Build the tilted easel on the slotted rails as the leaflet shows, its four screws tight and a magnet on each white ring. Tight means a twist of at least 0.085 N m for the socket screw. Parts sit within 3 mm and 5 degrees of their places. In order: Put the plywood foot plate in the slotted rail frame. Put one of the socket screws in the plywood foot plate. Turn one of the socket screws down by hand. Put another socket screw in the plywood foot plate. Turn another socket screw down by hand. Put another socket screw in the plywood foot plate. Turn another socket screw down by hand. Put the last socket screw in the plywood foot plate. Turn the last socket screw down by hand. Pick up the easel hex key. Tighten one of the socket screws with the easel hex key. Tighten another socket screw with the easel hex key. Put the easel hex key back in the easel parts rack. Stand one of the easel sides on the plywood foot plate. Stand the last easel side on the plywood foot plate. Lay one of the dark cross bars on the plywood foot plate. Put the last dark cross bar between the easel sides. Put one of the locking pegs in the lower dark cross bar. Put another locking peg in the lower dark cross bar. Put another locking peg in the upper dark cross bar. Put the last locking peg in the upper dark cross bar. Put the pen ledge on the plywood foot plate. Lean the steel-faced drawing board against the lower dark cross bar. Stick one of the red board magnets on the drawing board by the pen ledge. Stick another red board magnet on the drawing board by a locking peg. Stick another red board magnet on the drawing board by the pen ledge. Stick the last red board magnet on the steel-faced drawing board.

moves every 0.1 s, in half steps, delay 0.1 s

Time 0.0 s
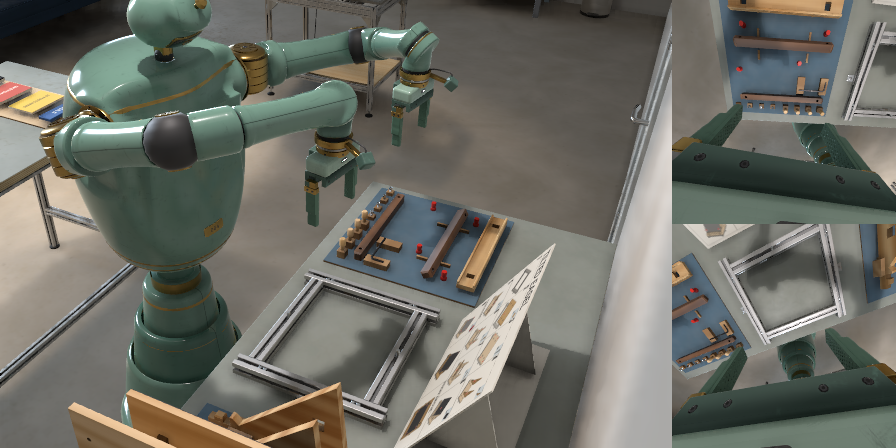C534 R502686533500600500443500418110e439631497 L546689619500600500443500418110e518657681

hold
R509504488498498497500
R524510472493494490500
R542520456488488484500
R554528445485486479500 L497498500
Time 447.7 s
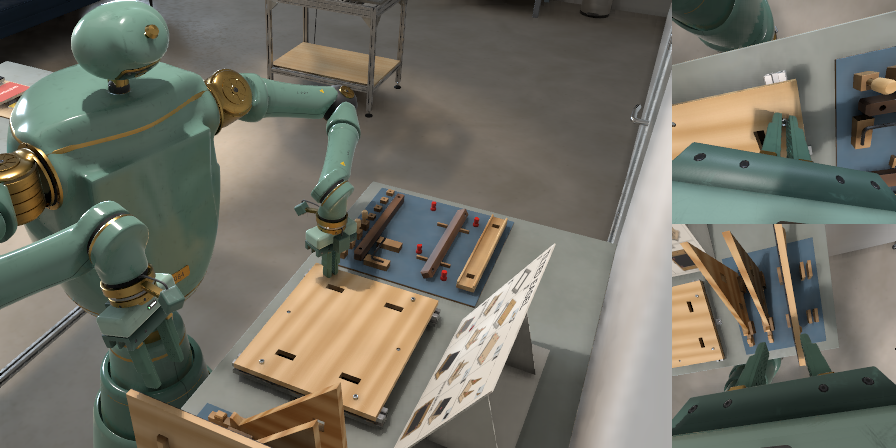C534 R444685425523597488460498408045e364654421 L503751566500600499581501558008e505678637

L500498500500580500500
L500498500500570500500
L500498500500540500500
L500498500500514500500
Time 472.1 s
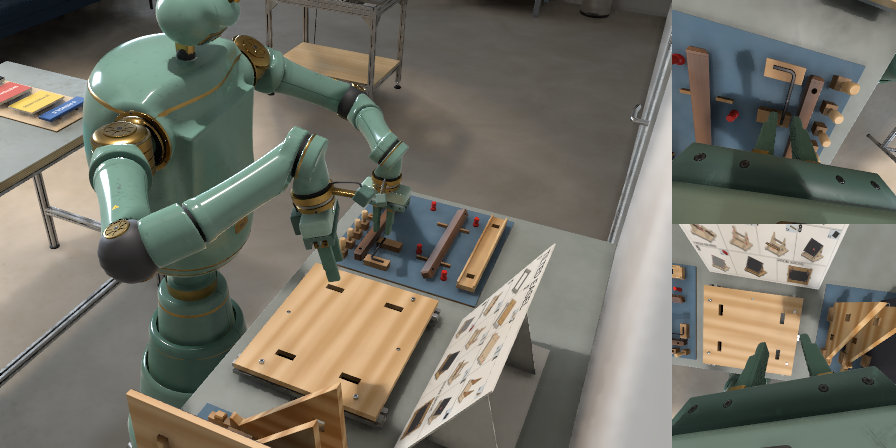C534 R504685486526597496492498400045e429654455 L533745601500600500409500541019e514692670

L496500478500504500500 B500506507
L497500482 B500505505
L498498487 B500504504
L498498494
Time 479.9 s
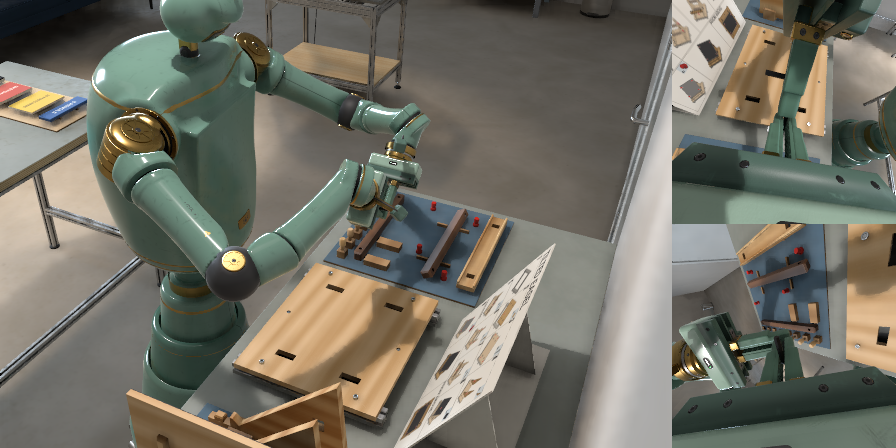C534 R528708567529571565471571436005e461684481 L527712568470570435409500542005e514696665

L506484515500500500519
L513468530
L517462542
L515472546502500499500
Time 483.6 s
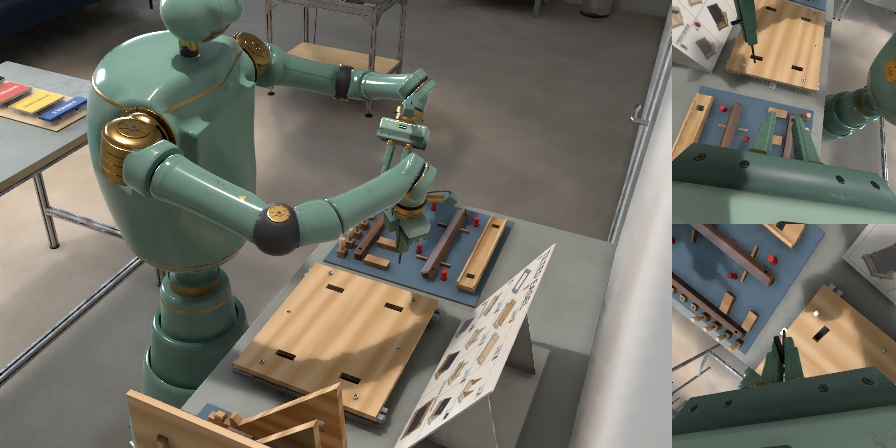C534 R540723553499597526542524412005e479674501 L535708601473576441409500542024e509686688

R517516480481472494500
R516514481481474494500
R516516481479474495500
R515518484480474497500
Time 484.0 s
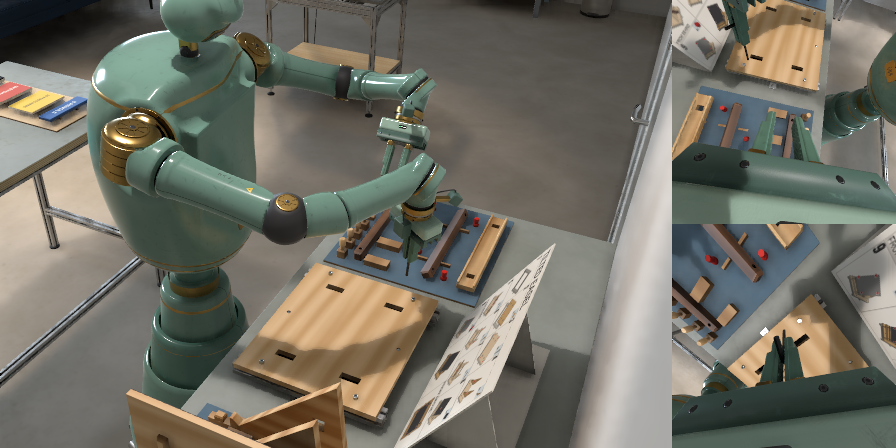C534 R544726548498599512559510420005e482673507 L535708601473576441409500542024e509686688

R515522486485478496500
R508528491490486497500
R502530496
R499520498499500498500
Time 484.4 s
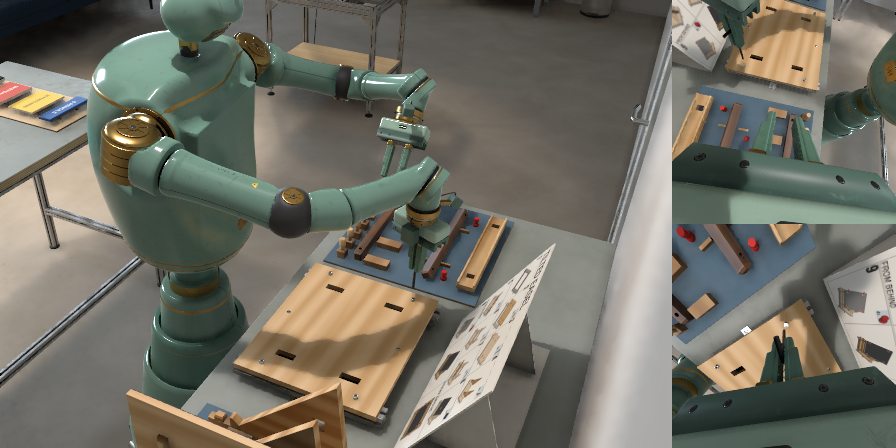C534 R547731545499600500571501430005e483674512 L535708601473576441409500542024e509686688

R500506500
hold
hold
hold
R500504500
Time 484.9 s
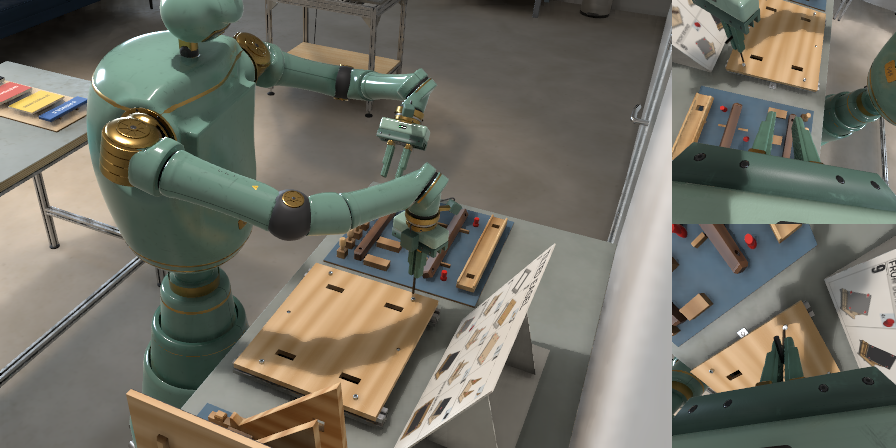C534 R547734545500600500571500430005e483675513 L535708601473576441409500542024e509686688

R502508499
R502508499
R500506500
R500504500
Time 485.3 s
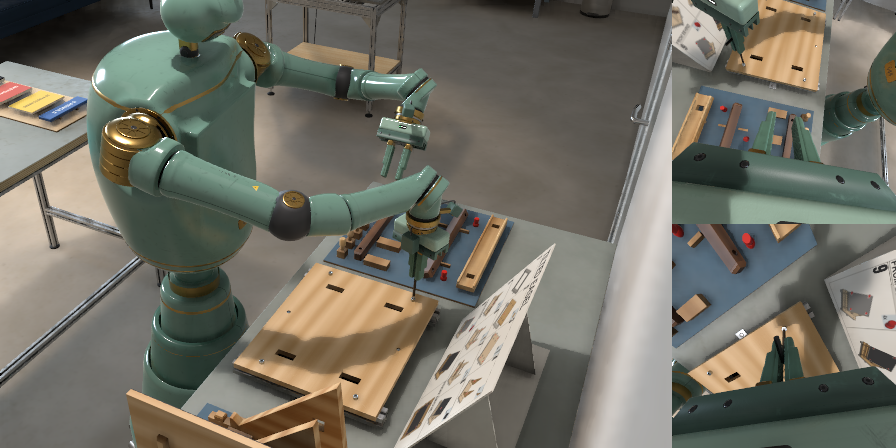C534 R548735545500600500571500430005e483676513 L535708601473576441409500542024e509686688

hold
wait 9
R498496501
hold
hold
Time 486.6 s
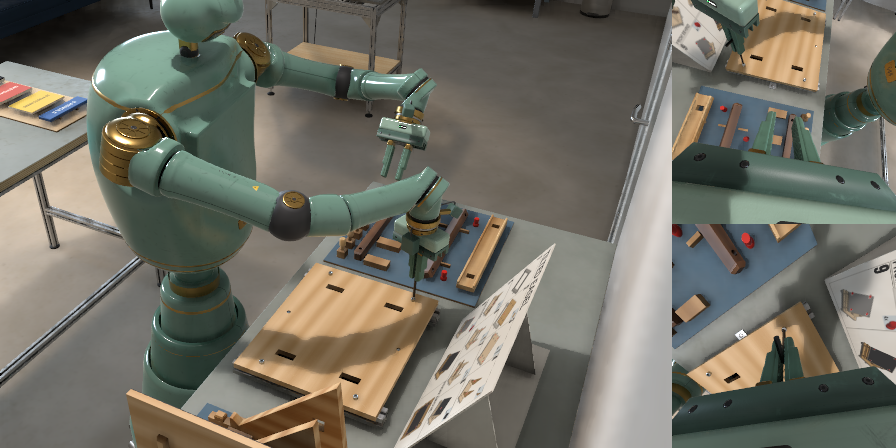C534 R548736545500600500571500430005e483676514 L535708601473576441409500542024e509686688

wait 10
R500500500
R500502500
R500504500
hold
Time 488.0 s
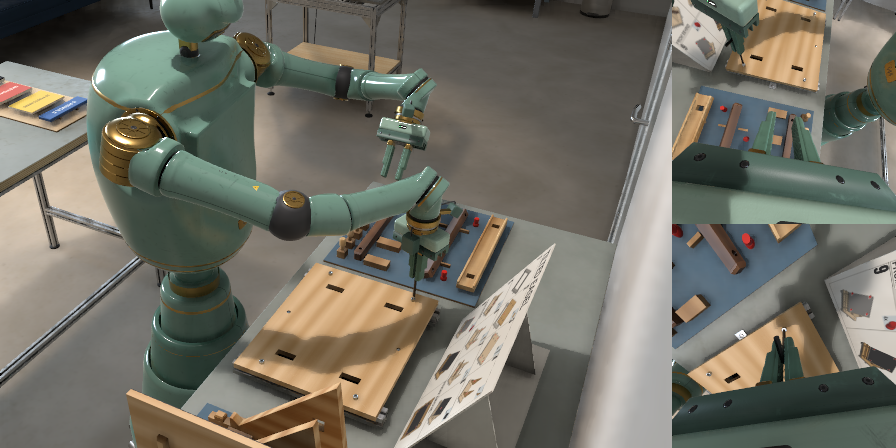C534 R548736545500600500571500430005e483676514 L535708601473576441409500542024e509686688

R497502500
R497502500
R500502500
R500502500
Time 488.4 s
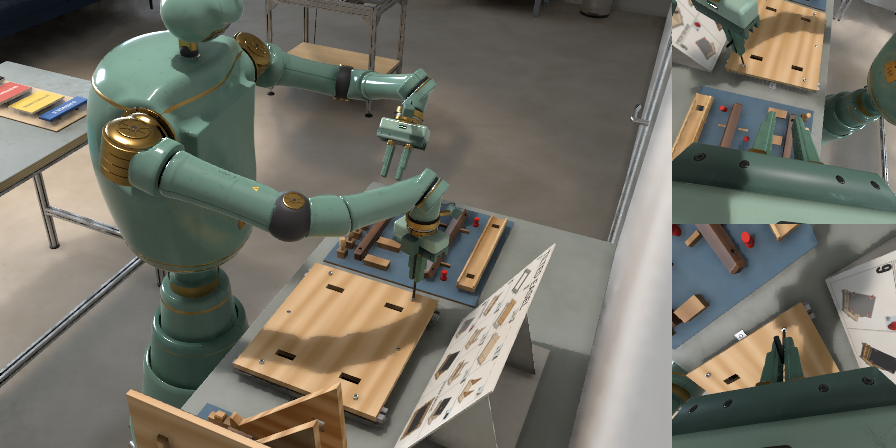C534 R548737545500600500571500430005e483676514 L535708601473576441409500542024e509686688

R498502501
R497502500
R500502500
R500504500
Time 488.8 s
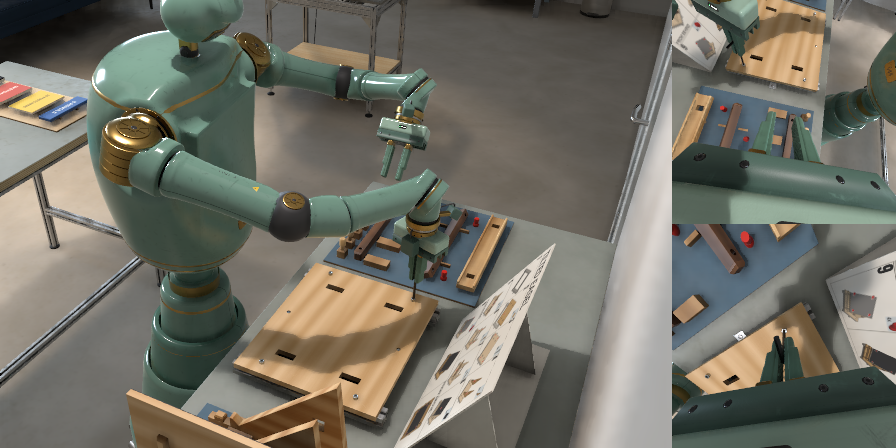C534 R548737545500600500571500430005e483677514 L535708601473576441409500542024e509686688

hold
hold
hold
R500500500
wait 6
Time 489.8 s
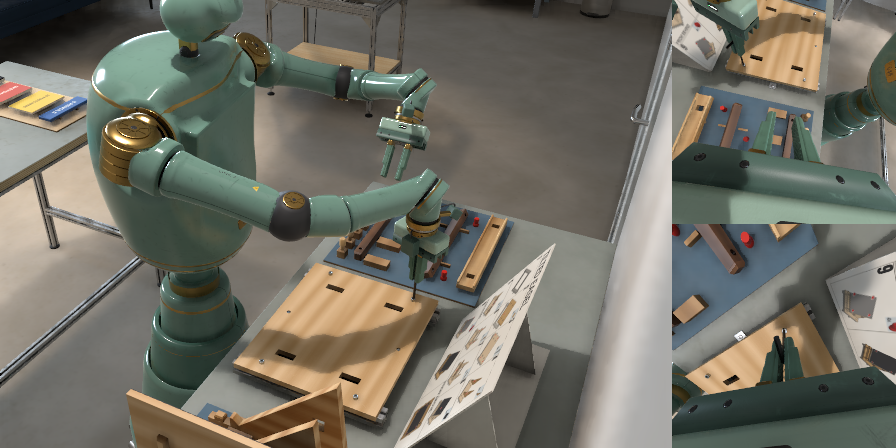C534 R548737545500600500571500430005e483677514 L535707601473576441409500542024e509686688

R500502500
hold
R499504498
hold
hold
R499502498
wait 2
R499504498
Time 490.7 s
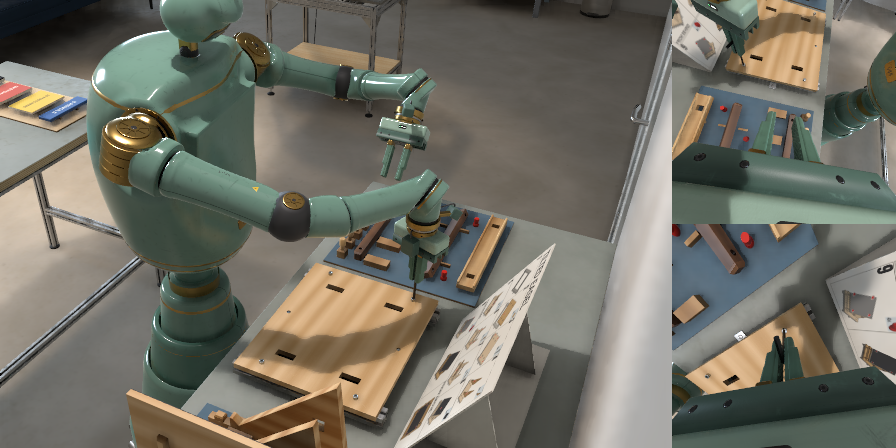C534 R548737545500600500571500430005e483677514 L535708601473576441409500542024e509686688

R500504500
hold
hold
R500502500
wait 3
R500504500
hold
hold
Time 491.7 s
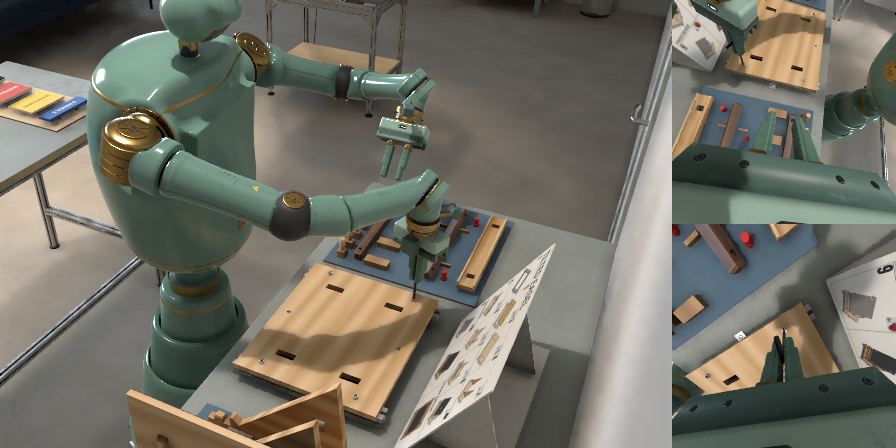C534 R548737545500600500571500430005e483677515 L535707601473576441409500542024e509686688

R498502501
hold
hold
R498504501
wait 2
R500502500
hold
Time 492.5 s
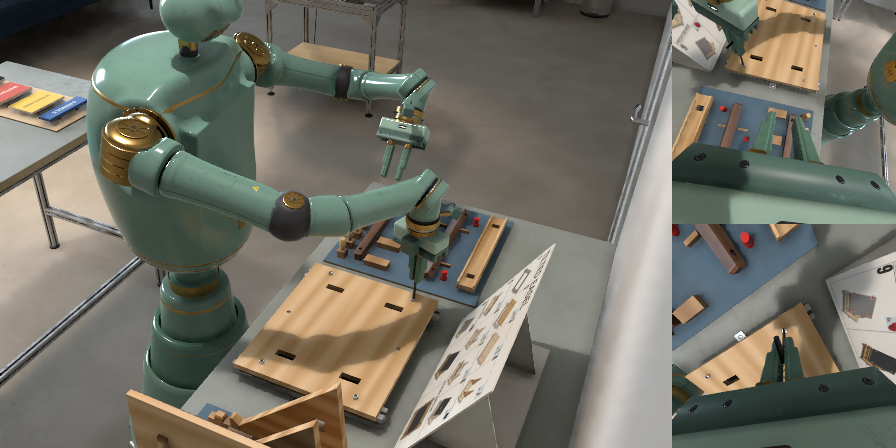C534 R548737545500600499571500430005e483677514 L535707601473576441409500542024e509686688

hold
R499504498
hold
hold
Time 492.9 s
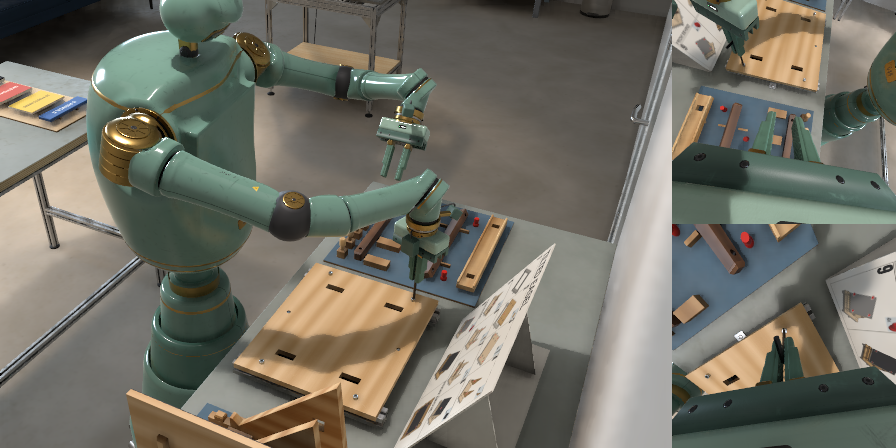C534 R548737545500600500571500430005e483677514 L535707601473576441409500542024e509686688

R500502500
hold
R500504500
hold
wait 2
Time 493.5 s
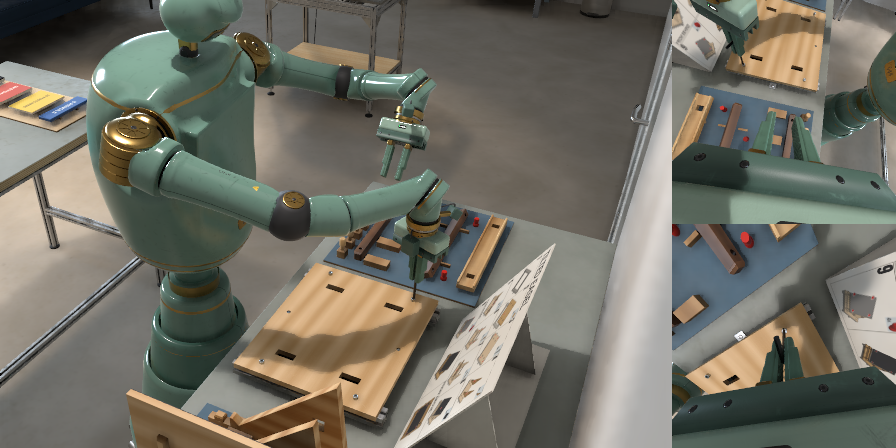C534 R548737545500600500571500430005e483677514 L535707601473576441409500542024e509686688

R499502498
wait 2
R500498500
hold
R498494501
hold
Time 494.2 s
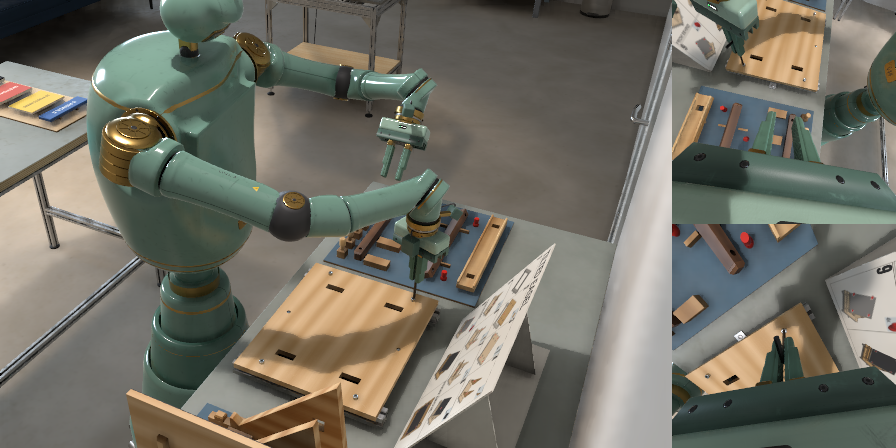C534 R548737545500600500571500430005e483677514 L535708601473576441409500542024e509686688

R499492498
hold
hold
R500500503498500501500
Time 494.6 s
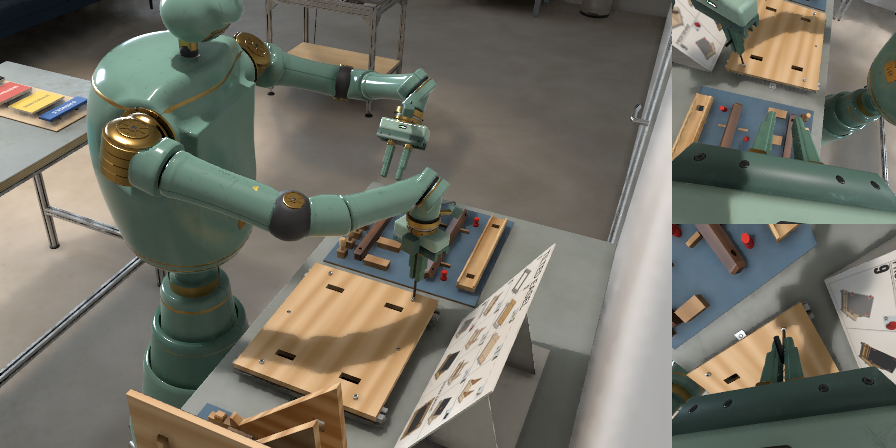C534 R548736545500600500571500430005e483676514 L535707601473576441409500542024e509686688

hold
hold
hold
hold
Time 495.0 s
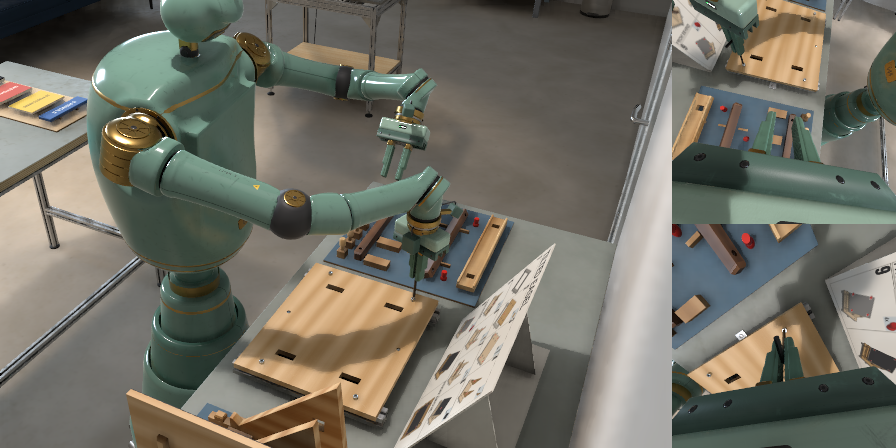C534 R548736545499600499571500430005e483676515 L535708601473576441409500542024e509686688

hold
hold
hold
hold
R499498498
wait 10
R498500501
hold
hold
hold
hold
hold
hold
hold
R500494500
R498492501
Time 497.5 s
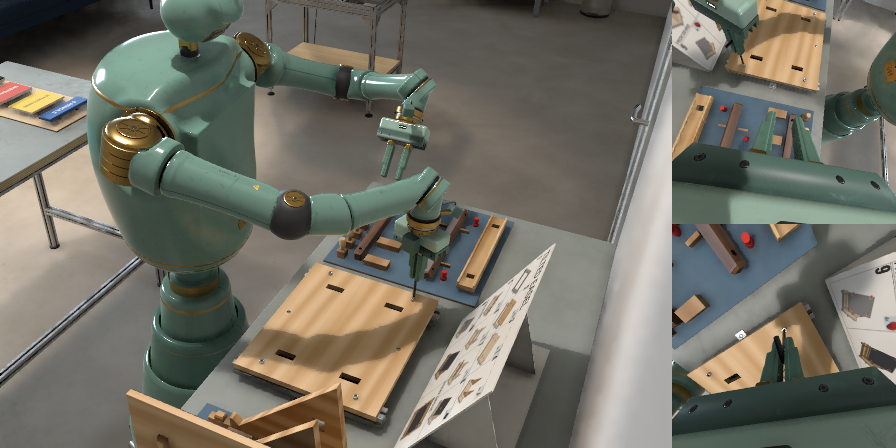C534 R548736545499600499571500430005e483676515 L535708601473576441409500542024e509686688

R498490501
hold
hold
R498498501
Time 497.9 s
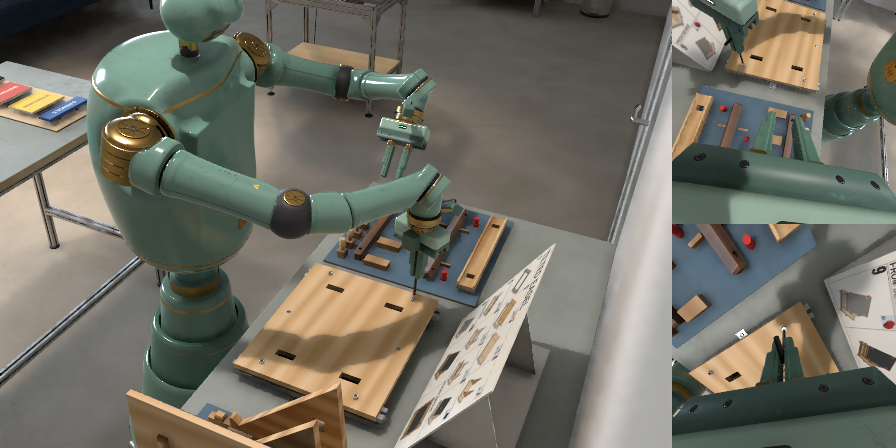C534 R548735545499600499571500430005e483675514 L535708601473576441409500542024e509686688

hold
R500498500500484500500
R499498498500454500500
R499500498500434500500
R499500498500428500500
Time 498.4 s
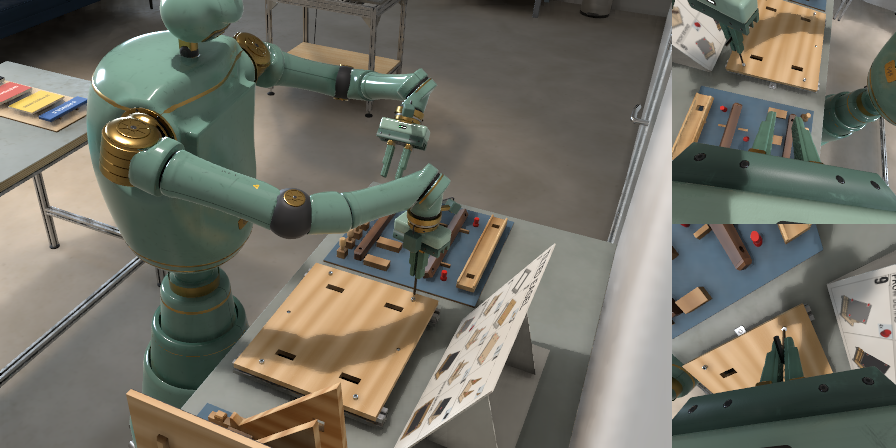C534 R548734545499600499581500441005e483676514 L535708601473576441409500542024e509686688

R500500500500428500500
R500498503500426500500
R498498501500426500500
R500498500500426500500
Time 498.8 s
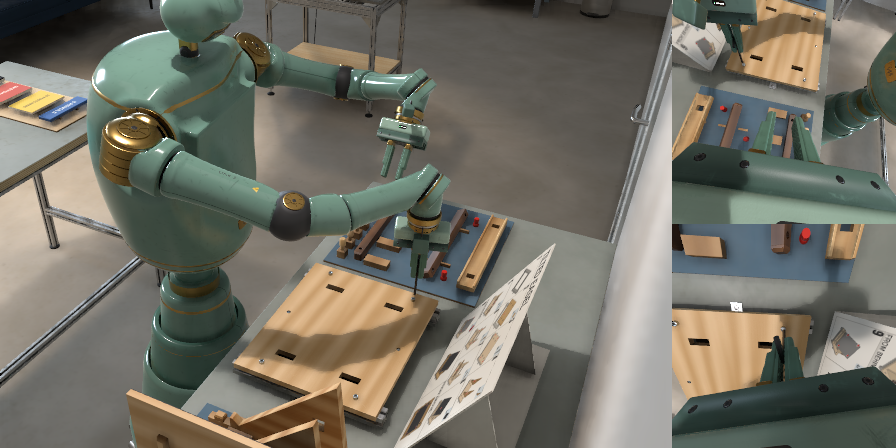C534 R548734545500600499600500491005e483677515 L535708601473576441409500542024e509686688

R499500498502426499500
R497500500502426499500
R498498501499426498500
R500498500499428498500
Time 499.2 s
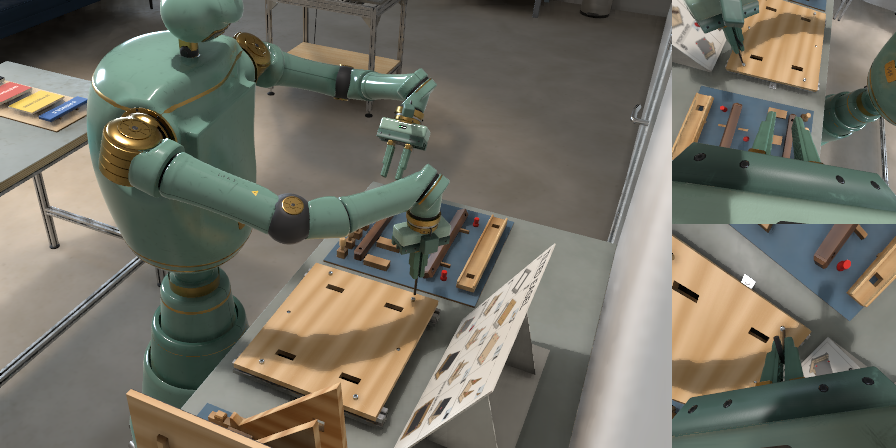C534 R548734545500600500589500545005e482679515 L535708601473576441409500542024e509686688

R500500500500444500500
R497500500500472500500
R498498501500492500500
hold
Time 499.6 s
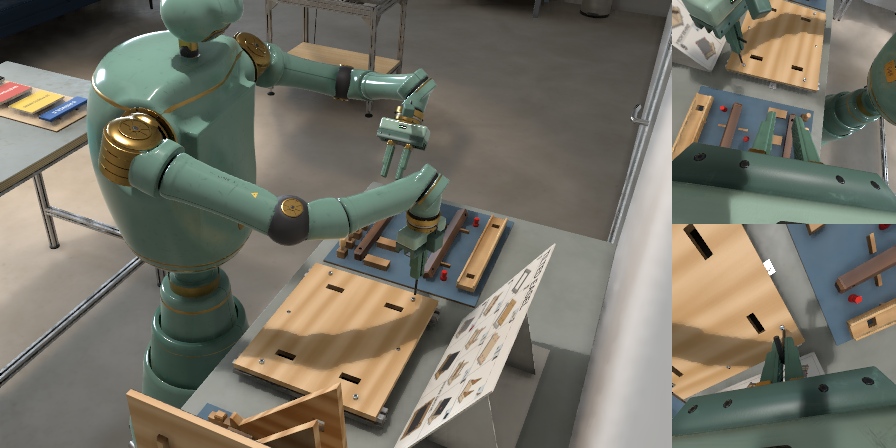C534 R548734545501600500565500576005e482680515 L535708601473576441409500542024e509686688

R500498500
hold
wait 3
R499500498
hold
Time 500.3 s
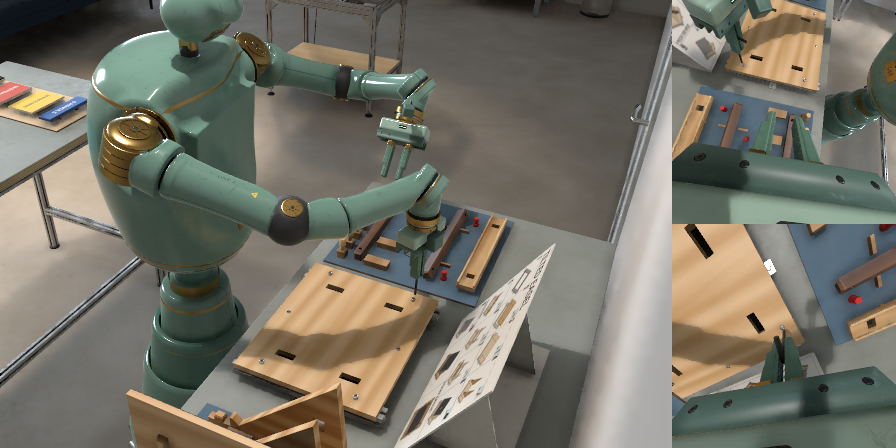C534 R548734545501600500565500576005e482679515 L535708601473576441409500542024e509686688

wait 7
R497502500
R497504500
R499504498
R500504500
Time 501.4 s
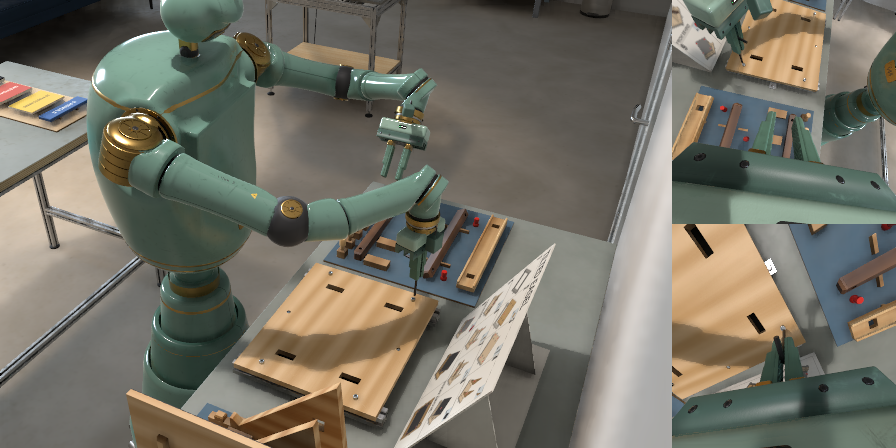C534 R548735545501600500565500576005e482680515 L535708601473576441409500542024e509686688

R500504500
R498504501
R498504501
R500504500
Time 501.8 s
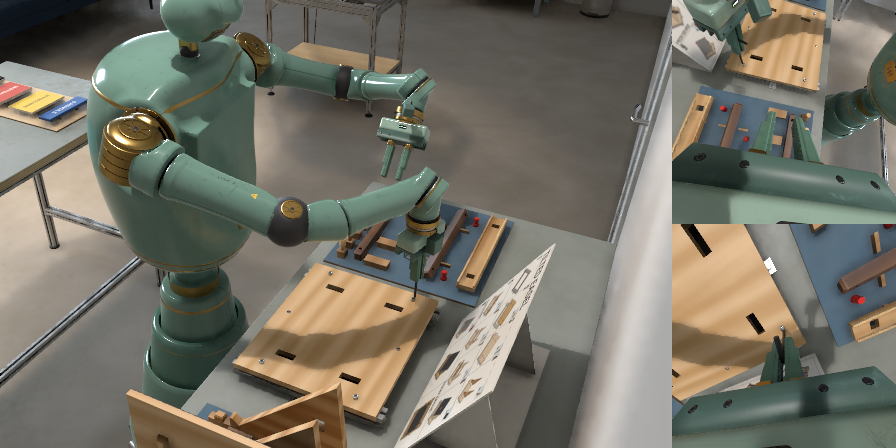C534 R548736545501600500565500576005e482680515 L535708601473576441409500542024e509686688

R500504500
R500504500
R498506501
hold
